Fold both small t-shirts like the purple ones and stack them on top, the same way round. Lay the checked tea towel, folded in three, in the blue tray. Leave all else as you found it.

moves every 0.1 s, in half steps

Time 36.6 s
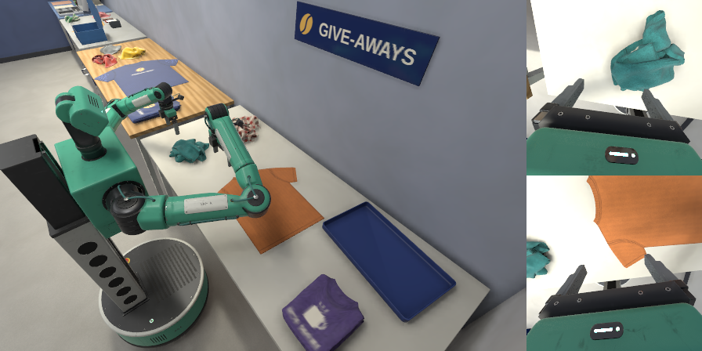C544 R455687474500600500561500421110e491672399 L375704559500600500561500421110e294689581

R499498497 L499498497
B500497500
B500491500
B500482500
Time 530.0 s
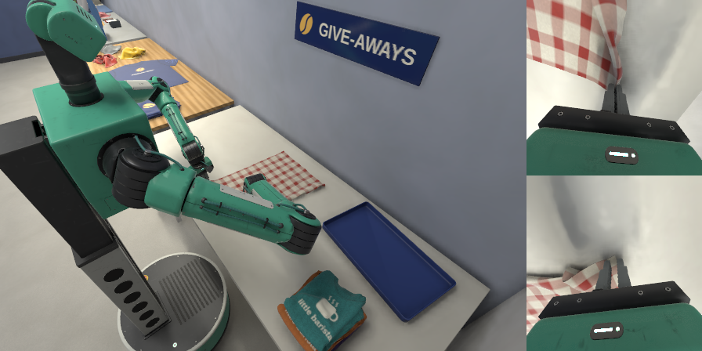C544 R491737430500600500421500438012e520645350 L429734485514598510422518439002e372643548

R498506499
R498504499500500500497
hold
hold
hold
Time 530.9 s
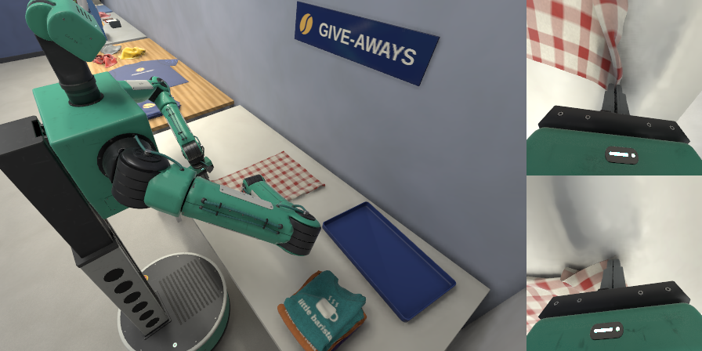C544 R490738429500600500422500438000e520645349 L429734485514598510422518439002e372643548

R475506477
R474508474
R472508473
R471506474
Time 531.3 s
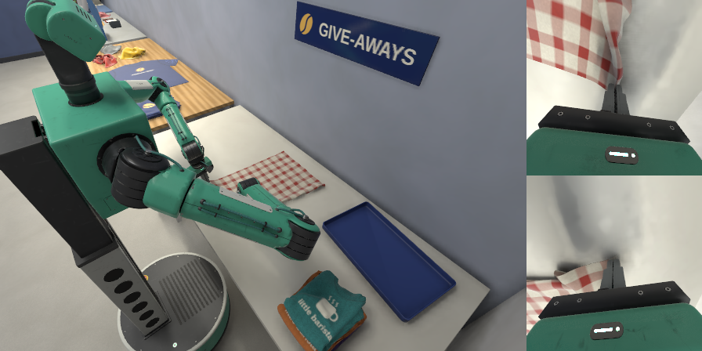C544 R485738425500600500422500438000e519646346 L429734485514598510422518439002e372643548

R474506474
R474506474
R474506474
R472506473
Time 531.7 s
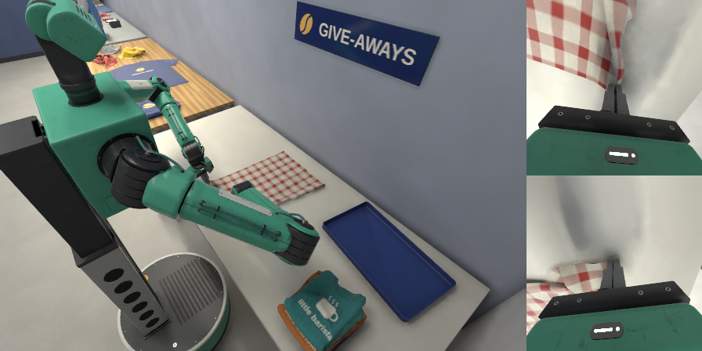C544 R480738420500600500422500438000e518647343 L429734485514598510422518439002e372643548

R474506474e498502492
R476504475e499500494
R480504480
R484506485
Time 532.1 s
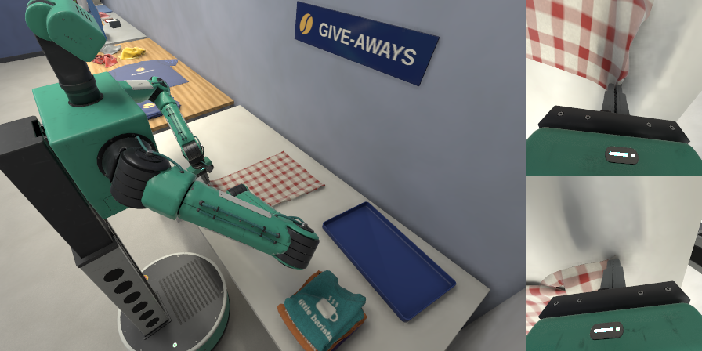C544 R475738416500600500422500438000e518647341 L429734485514598510422518439002e372643548

R488506490
hold
hold
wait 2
R498498496
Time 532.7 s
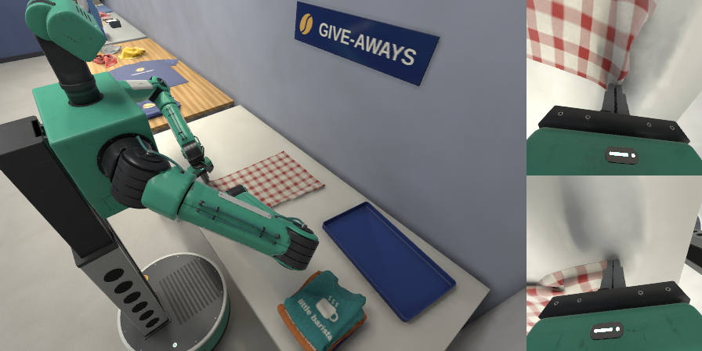C544 R474738415500600500421500438000e518647341 L429734485514598510422518439002e372643548

R499490497
R500484500
R502482501
R502488501
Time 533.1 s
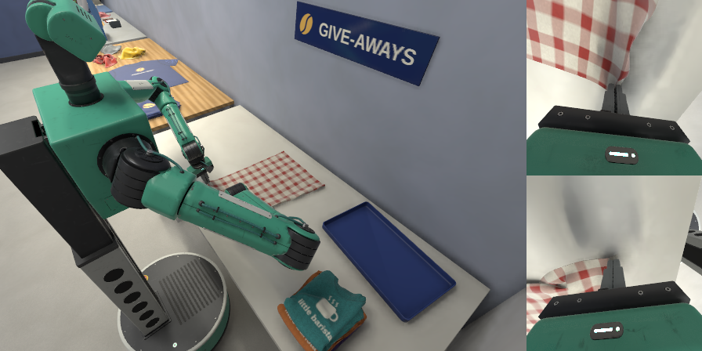C544 R475735415500600500422499438000e518646340 L429734485514598510422518439002e372643548

R500494500
hold
hold
R501492503501500498540
R503484507501500498540
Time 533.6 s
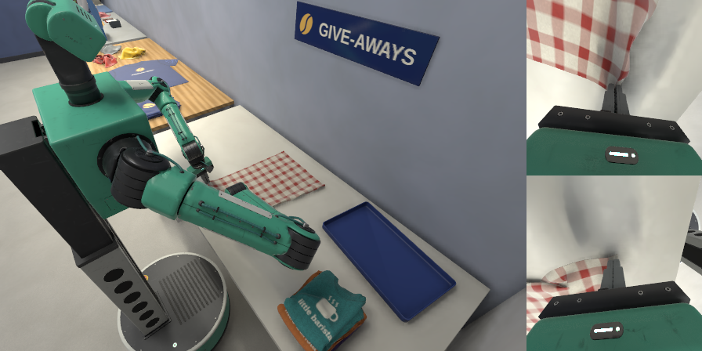C544 R475734415500600500422500438008e518646340 L429734485514598510422518439002e372643548

R505478510500500500540
R507478512500500500521
R508480510
R507482507
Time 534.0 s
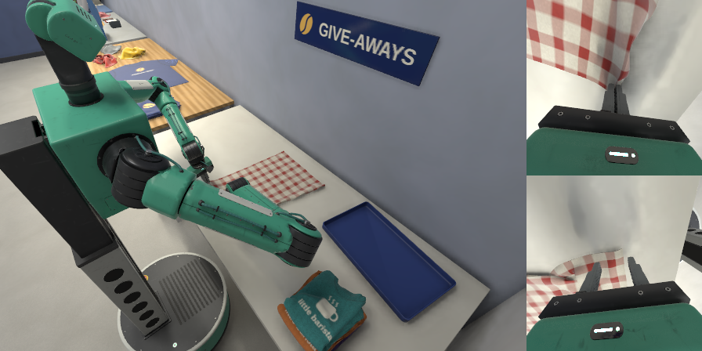C544 R477730418500600500422500438050e519644341 L429734485514598510422518439002e372643548

R504488505
hold
hold
hold
R501504498
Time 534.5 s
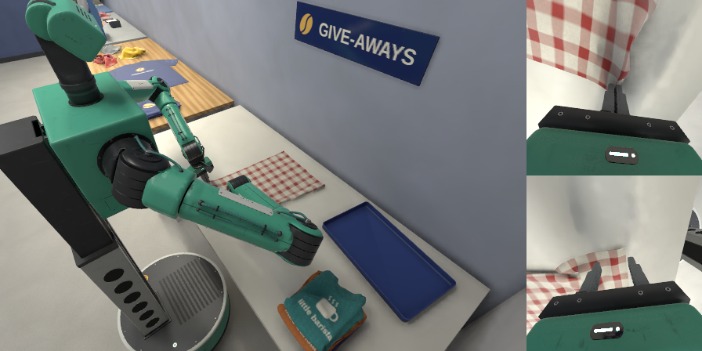C544 R477729418500600500422500438050e520643342 L429734485514598510422518439002e372643548

R502508497
R504514498
R503516499
R502516501
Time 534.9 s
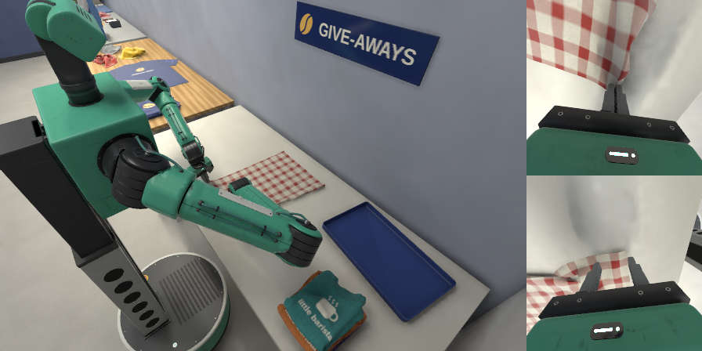C544 R478731418500600500421500438050e519644341 L429734485514598510422518439002e372643548

R502516501
R499516502
R499514502
R499512502
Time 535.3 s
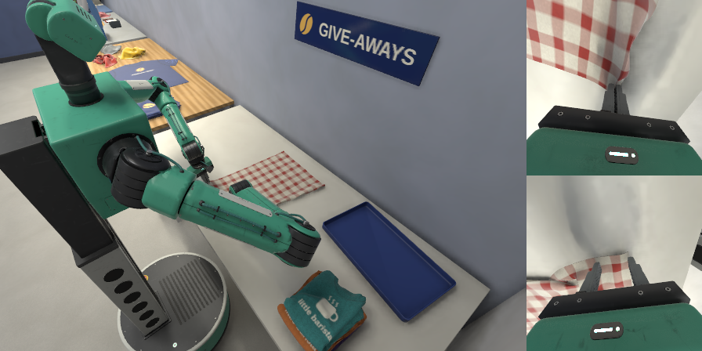C544 R479735419500600500421500438050e519646342 L429734485514598510422518439002e372643548

R497510501
R498510499
R499510497
R499508497
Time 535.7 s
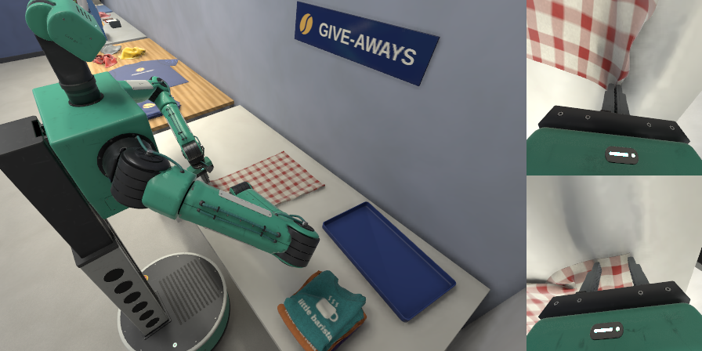C544 R479738419500600500422500438050e518647343 L429734485514598510422518439002e372643548

R498506499
hold
hold
R498504499500500500492
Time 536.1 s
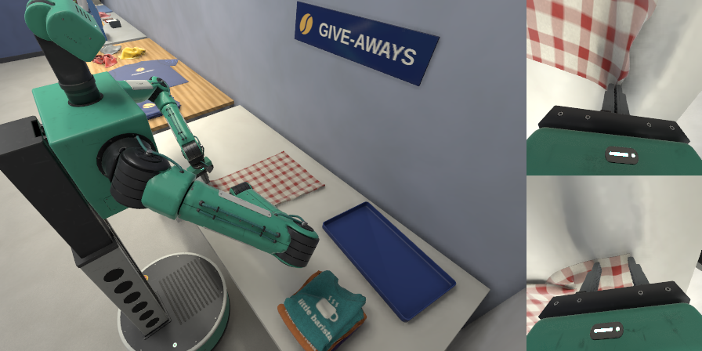C544 R479738419500600500422500438050e518647343 L429734485514598510422518439002e372643548

hold
R499504497500500500492
R498504496500500500492
R498504496500500500492
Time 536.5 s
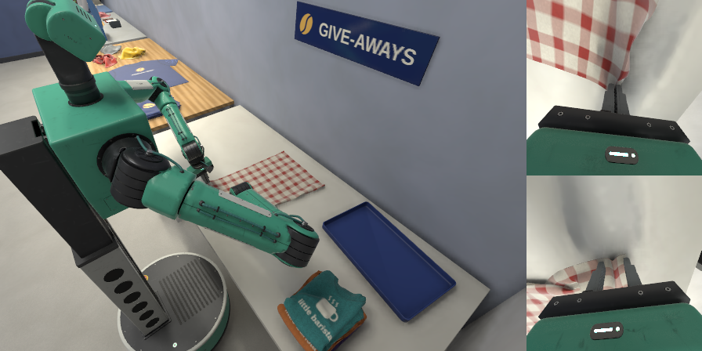C544 R479738419500600500422500438035e518647343 L429734485514598510422518439002e372643548

R499504497500500500492
R498506499500500500492
R498504499500500500492
R499504497500500500492
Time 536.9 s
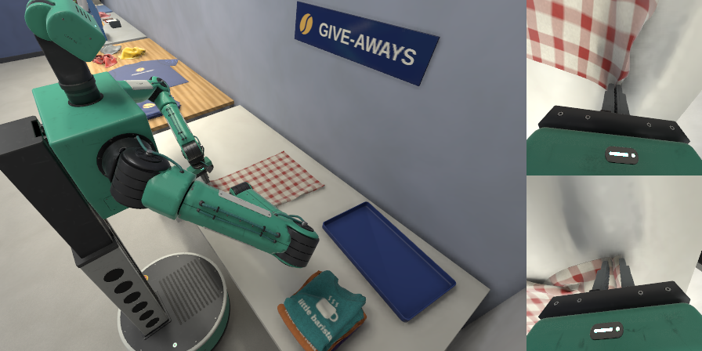C544 R479738419500600500422500438019e518647343 L429734485514598510422518439002e372643548

R499506497500502500492
R499506497500502500493
R498504496500500500495
R498504496499500502497
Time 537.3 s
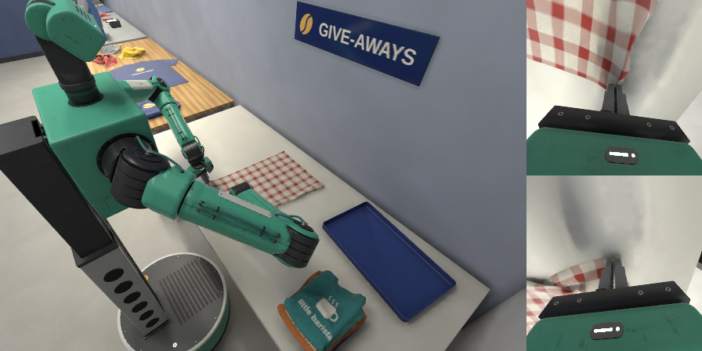C544 R479738419500600500421500438005e518647342 L429734485514598510422518439002e372643548

R498506496499500502497
hold
hold
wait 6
R499498497501500498500e502496504 L500496500
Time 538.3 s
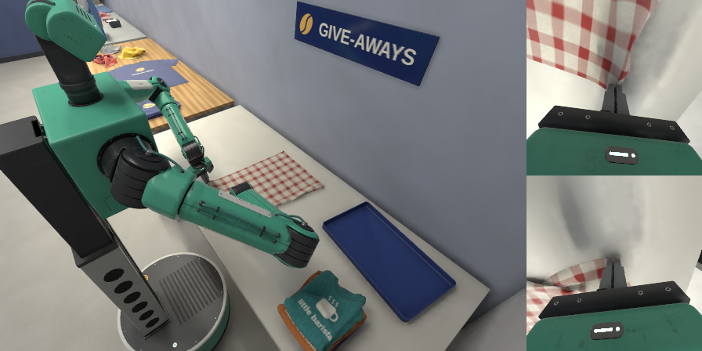C544 R479738419500600500422500438002e518647342 L429734485514598510422518439002e372643548

R501490498503500495500e503492502 L499492502499500502500
R503476502505500492500 L499484502
R507464504506500490500 L501478503498498503500
R510458504508500491500 L504472505
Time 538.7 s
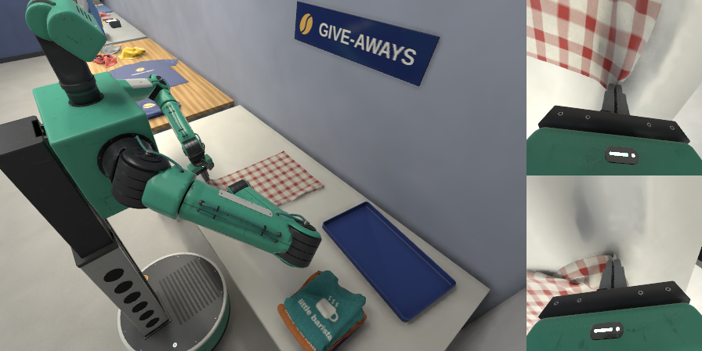C544 R480732419506600504422507438002e519645341 L430730485512599509423516439002e372641549

R511456505508500491500 L506468506498500503500
R510452506505500492500 L509464508
R512450510504500493500 L511462512
R523446517503500495500 L519456519
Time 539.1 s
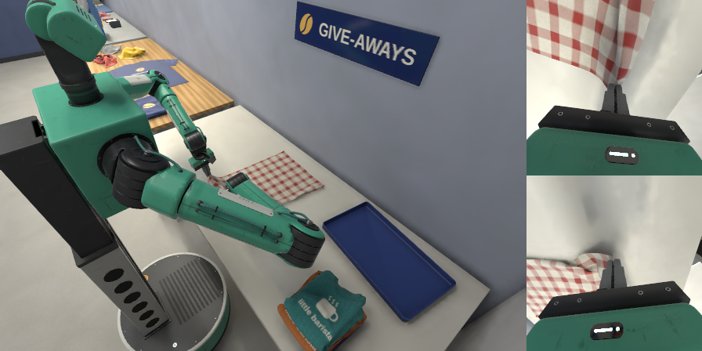C544 R483722421511599508422514439002e520641339 L432722488511599509422514439002e371636551

R534442524 L528446523501500498500
R540440530501500498500 L537438531e510452511
R545438534 L545434538
R547436537501500498500e515458517 L551430540501500498500
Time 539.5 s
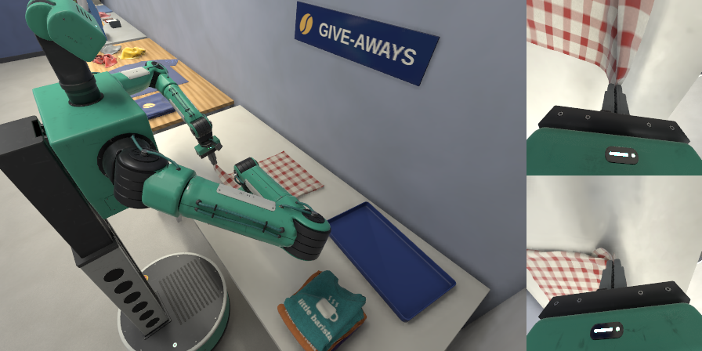C544 R493709428512599509423515439002e523634340 L441709495512599509422515439002e373627553

R550434541 L552426541
R551434542502500497500 L551428542503500499500
R552434541 L550432541
R550434537 L550434537501500498500
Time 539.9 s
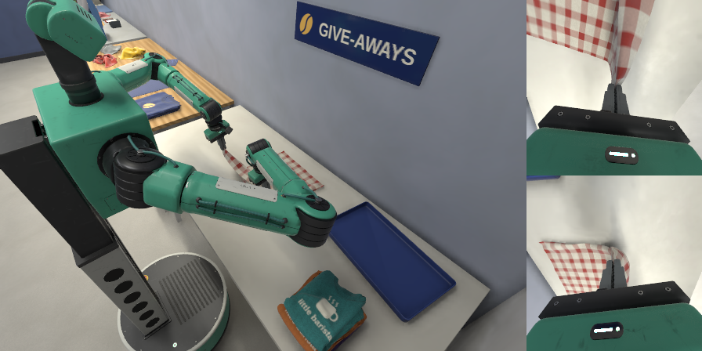C544 R504695437513599510423517439002e526626344 L453694504513599510422517439002e375618554

R547430535501500498500 L549430538
R545430534502500497500 L545432538502498497500
R545430534 L542434539e509462501
R543434532 L543434540501500498500
